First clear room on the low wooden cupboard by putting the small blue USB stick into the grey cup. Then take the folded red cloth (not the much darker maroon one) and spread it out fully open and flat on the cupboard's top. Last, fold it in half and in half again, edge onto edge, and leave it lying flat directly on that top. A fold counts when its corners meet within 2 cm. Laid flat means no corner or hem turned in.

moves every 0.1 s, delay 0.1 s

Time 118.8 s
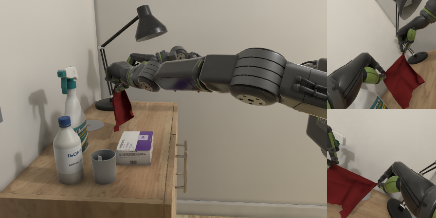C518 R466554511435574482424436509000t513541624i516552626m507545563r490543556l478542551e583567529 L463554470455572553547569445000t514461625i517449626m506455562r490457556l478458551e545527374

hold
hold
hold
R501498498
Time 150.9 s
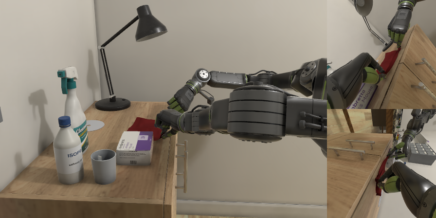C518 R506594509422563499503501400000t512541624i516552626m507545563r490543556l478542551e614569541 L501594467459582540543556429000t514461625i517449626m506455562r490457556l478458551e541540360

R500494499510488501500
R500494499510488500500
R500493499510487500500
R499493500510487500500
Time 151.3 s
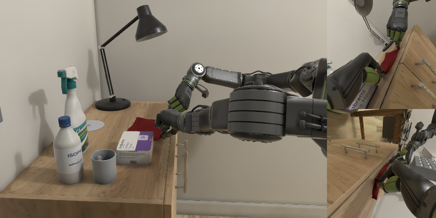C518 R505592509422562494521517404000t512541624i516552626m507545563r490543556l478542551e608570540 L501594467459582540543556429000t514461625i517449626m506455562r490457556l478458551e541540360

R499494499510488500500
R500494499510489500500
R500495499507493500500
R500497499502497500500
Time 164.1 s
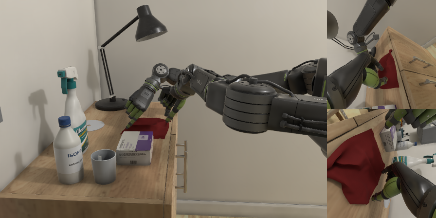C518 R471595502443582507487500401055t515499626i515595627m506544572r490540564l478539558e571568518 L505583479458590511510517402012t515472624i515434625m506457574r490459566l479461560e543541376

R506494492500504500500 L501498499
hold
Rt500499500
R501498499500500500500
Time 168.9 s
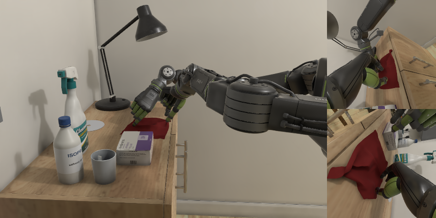C518 R476598506443582510481499402017t514525625i514570626m507544574r490540566l478539559e577571522 L505582479458590511510517402012t515472624i515434625m506457574r490459566l479461560e543541376

Rt501505500i501492500
R501502500t501505500i501491499
Rt501505500i501491499
Rt500505500i501491499
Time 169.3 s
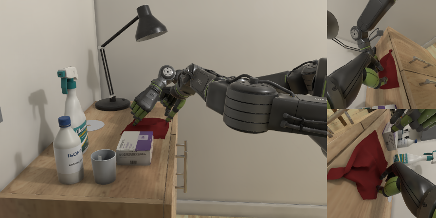C518 R475598506443582510481499402009t514531625i515564626m507544574r490540566l478539559e577571522 L505582479458590511510517402012t515472624i515434625m506457574r490459566l479461560e543541376

Rt501505500i501492500
R501502501t500505500i501491499
R501502501t500505500i501490499
Rt500505500i502489498
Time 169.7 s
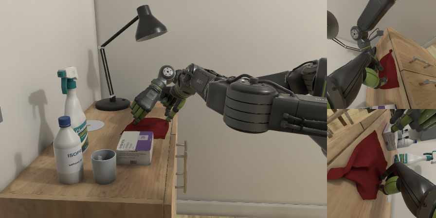C518 R475598506443582510481499402000t515536625i515559627m507544574r490540566l478539559e577571522 L505582479458590511510517402012t515472624i515434625m506457574r490459566l479461560e543541376

Rt500506500
Rt500506500i501493498
Rt500506499
Ri501497499
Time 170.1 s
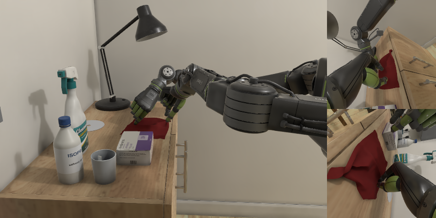C518 R475598506443582510481499402000t514541625i516553626m507544574r490540566l478539559e577571522 L505582479458590511510517402012t515472624i515434625m506457574r490459566l479461560e543541376

Rt501508497i501492497m500500499r500500499
Rt501507497l501500499
Rt501511496i502487496m500500497r500500497l501500497
Rt502513495i503485495m500500497r500500497
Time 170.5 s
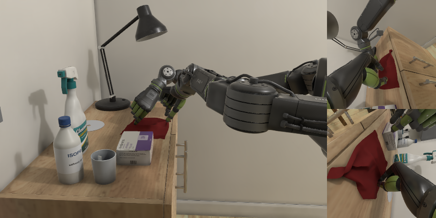C518 R475598506443582510481499402000t514543625i516553626m507544573r490540565l478539559e577571522 L505582479458590511510517402012t515472624i515434625m506457574r490459566l479461560e543541376

Rm500500497r500500497l501500497
Rt502509497i502489496m500500497r500500497l501500498
Rm500500497r500500497l500500498
Rt500504499i499496499m500500497l500501498
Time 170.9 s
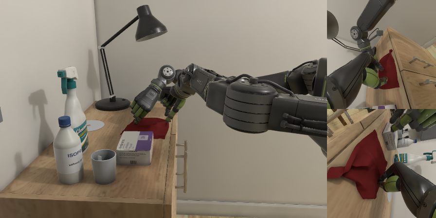C518 R475598506443581510481499402000t515542625i518552626m507544569r490540562l479539555e577571522 L505582479458590511510517402012t515472624i515434625m506457574r490459566l479461560e543541376

R501501500t501511497i501491497r500501499l500501499
Rt502516495i502487495r500501499l500501499
Rm500501498r500501498l500501499
Rm500501497l500501498
Rr500501498
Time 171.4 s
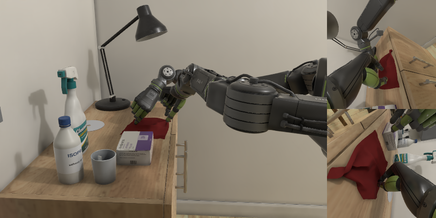C518 R476598506443582510481499402000t514542625i517551626m507545566r490541558l478541553e577571522 L505582479458590511510517402012t515472624i515434625m506457574r490459566l479461560e543541376

Rm500500498
Rt502507498i501493498m500500501r500501500
Rm500499503r500500502l500499502
Rm500499504r500500503l501499503
Rm500499504r500499503
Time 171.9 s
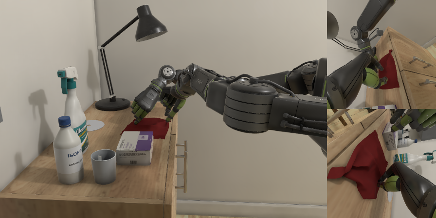C518 R476598506443582510481499402000t514541625i517552626m507544566r490542558l478541553e577571522 L505582479458590511510517402012t515472624i515434625m506457574r490459566l479461560e543541376

Rl501500502
R500500499r500500501
R500494499502500499500m500500501
R500488498504500499500r500500501
R501488497510500498500l500499501
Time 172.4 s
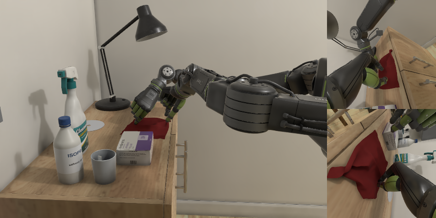C518 R475597506444582511481500402000t514542625i517552626m507543569r490541561l479540555e577571522 L505583479458590511510517402012t515472624i515434625m506457574r490459566l479461560e543541376

R501491497515500497500
R500492496516500497500
R500493496516500497500
R501493497517500496500i501493498
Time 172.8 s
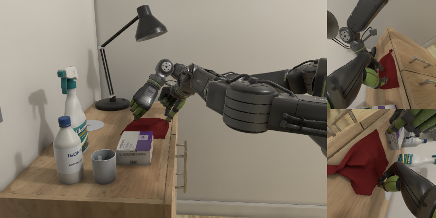C518 R475593506447580526481519404000t514542625i517552626m507543569r490541562l479539556e574566521 L505582479458590511510517402012t515472624i515434625m506457574r490459566l479461560e543541376

R501493497517500496500t501503498i501497499m500500501
R500493497517500497500m500500502r500500501l500500501
R500493497515500497500r500500502
R501495498508500498500t501503499i500500499m500500502l500500502
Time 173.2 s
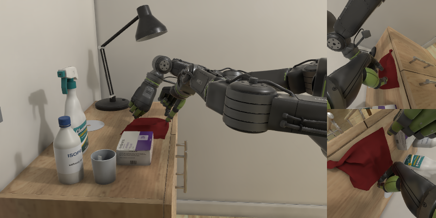C518 R475591506451574546483544412000t514540625i517551625m507543570r490541562l479539556e570562519 L505582479458590511510517402012t515472624i515434625m506457574r490459566l479461560e543541376

Rr500499502
Ri500501500m500500502
Rt501503499i500502500l500500501
Rr499500501
Rm500500501
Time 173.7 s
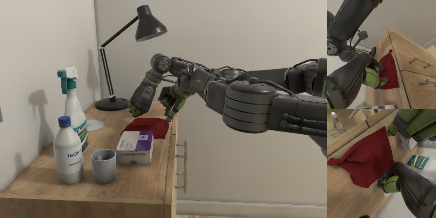C518 R475590506452571551484550415000t514539625i517550625m507543573r490540565l478539559e569561518 L505582479458590511510517402012t515472624i515434625m506457574r490459566l479461560e543541376

Rr500500501
Ri500501500
hold
hold
Ri500502500
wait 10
Rt500503499
R501499499498500501500t500502499i499504501
R501499499493500502500t500491501i498514503
R501499499488500503500t500477500i498527502
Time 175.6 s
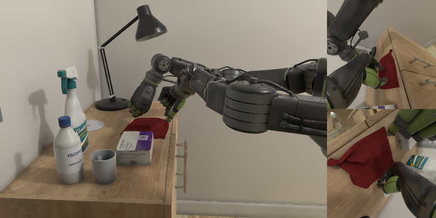C518 R475590506451572549483548414000t514538625i517551626m507543574r490540566l478539559e569561518 L505582479458590511510517402012t515472624i515434625m506457574r490459566l479461560e543541376

R501500499485500503500t501472499i499527500
R502500499485500503500t500480499i499522499
R502500499485500503500t500491499i499511498
R501500499486500503500
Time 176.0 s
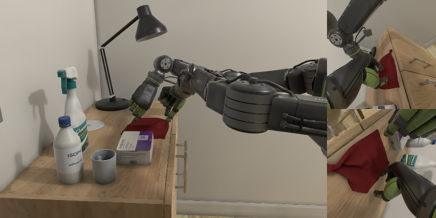C518 R476591505448579533482527406036t514512624i515581627m507543574r490540566l478539559e572564520 L505583479458590511510517402012t515472624i515434625m506457574r490459566l479461560e543541376

R501501499486501504500i500500499
R501502499486500504500
R501503499488500503500t500501500i500499499
R501504499491500502500
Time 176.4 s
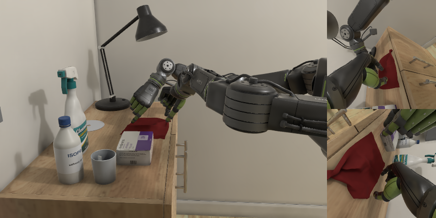C518 R475592504444582516481506402037t514511624i515583626m507543574r490540566l478539559e575568522 L505582479458590511510517402012t515472624i515434625m506457574r490459566l479461560e543541376

R501505498i500499500
R501505498
R501506497
R501506498
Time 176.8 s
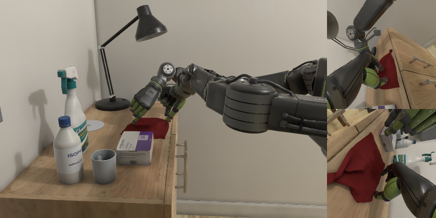C518 R475595504444582511481500402036t514511624i515582625m507543574r490540566l478539559e576571522 L505582479458590511510517402012t515472624i515434625m506457574r490459566l479461560e543541376

R501506499
R501505499
hold
hold
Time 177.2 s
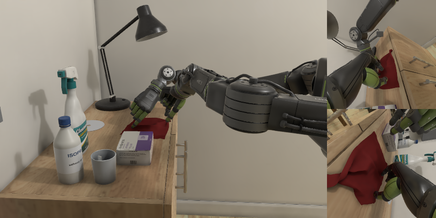C518 R475598503444582511481500402036t514511624i515581625m507543574r490540566l478539559e577572522 L505583479458590511510517402012t515472624i515434625m506457574r490459566l479461560e543541376

Ri500501500
R501500499
R501501499
R501502499
Rt501500500
hold
Ri501501500
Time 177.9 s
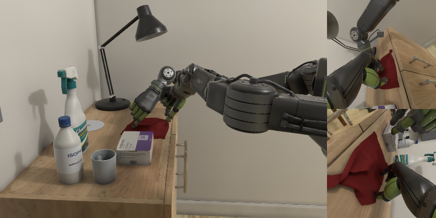C518 R476598503443582511481500402036t514511624i515582625m507543574r490540566l478539559e577573522 L505582479458590511510517402012t515472624i515434625m506457574r490459566l479461560e543541376

hold
Rt502500500
Rt502503500i501497500
Rt501505500i500495500
hold
Rt501505500i500495500
Rt501505500i501495500
R500502499i501495500
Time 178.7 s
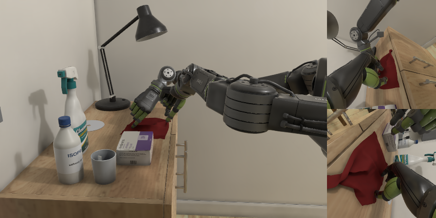C518 R475598503443582511481500402031t514515624i514579625m507543574r490540566l478539559e577573522 L505582479458590511510517402012t515472624i515434625m506457574r490459566l479461560e543541376

Rt502499500i501495500
R501502500i501495500
Ri501495500
Ri501495500
Rt501502500i501497500
R501503501t501507500i501493499m500500499r500500499
Rt502512499i502489498m500500497r500500497l501500497
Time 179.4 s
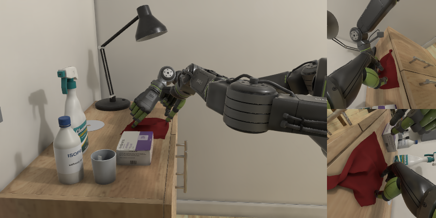C518 R475598503443581511481499402029t514515624i514575626m507543574r490540566l478539559e577573521 L505582479458590511510517402012t515472624i515434625m506457574r490459566l479461560e543541376

Rt502512499i502488498
Rt502510498i502489498m500500497r500500497
R501502500t502508499i501491499m500500497r500500497l501500498
Rm500500497l500500498
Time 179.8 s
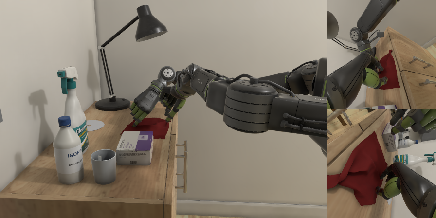C518 R475598503443581511481499402013t514527623i516566624m507543571r490540563l479539556e577573521 L505582479458590511510517402012t515472624i515434625m506457574r490459566l479461560e543541376

Rt501504500i501494499m500500497r500500497l500500498
Rt501505500i501493499m500500497r500500497l500500498
Rt501505499m500500497l500501498
Rt501505499i501494499m500500497r500501498l500501498
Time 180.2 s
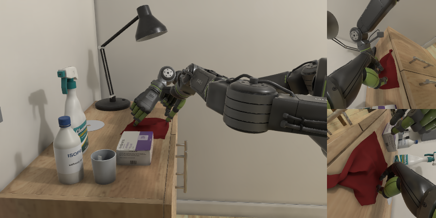C518 R475598503443581511481499402005t515532623i516560623m507543567r491540559l479539554e577573521 L505582479458590511510517402012t515472624i515434625m506457574r490459566l479461560e543541376

Rt501505499i501494499m500501498
Rl500501499
Rt500503500i500495499m500501499r499501499l500501499
Rt500502500i501495499m500501499l500501499
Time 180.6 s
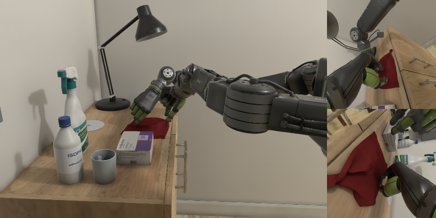C518 R475598503443581511481499402000t516538622i516556623m507544563r491541557l478541552e577573521 L505582479458590511510517402012t515472624i515434625m506457574r490459566l479461560e543541376

Rt500502500i501495499r499501499
R501499499500500500500t500503500i501494499r500502499
hold
Rt500503500i501495499
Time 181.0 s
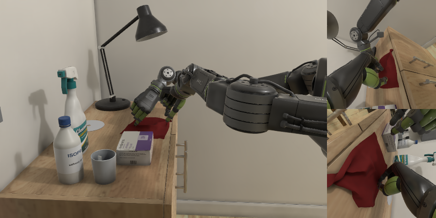C518 R475598503443581510481499402000t516540622i517553623m507545562r490542556l478542551e577573521 L505583479458590511510517402012t515472624i515434625m506457574r490459566l479461560e543541376

Rt500504499i501495499
Ri501494498
Rt500505499
Ri501494498
R500499500
Rt499497502i499504502m500499506r500498505l501498504
Rt499500502i499500502m499499512r500497510l501497509
Rt500502501r500498509
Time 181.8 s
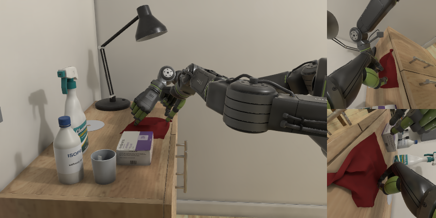C518 R475598503443581510481499402000t515540623i517552624m507544564r490542557l478541552e577573521 L505582479458590511510517402012t515472624i515434625m506457574r490459566l479461560e543541376

Rt500505500i500497500
Rt500507500i501495499
R501498499501500500500
R501492499502500500500i501498500
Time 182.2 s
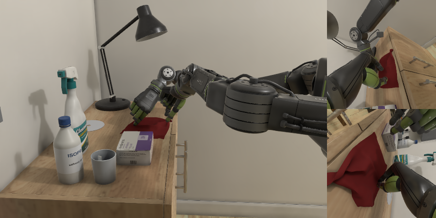C518 R475598503443581511481499402000t514540626i517552626m506544574r490540566l479539560e577573521 L505582479458590511510517402012t515472624i515434625m506457574r490459566l479461560e543541376

R500487498504500499500t501510497i501491497m500500499r500500499l500501499
R500487497510500498500t501513495i502486495m500500497r500500497l500500498
R500491496515500497500t502516494i503484494l501500497
R501493496517500496500i503485494m500500497r500500497l501500497
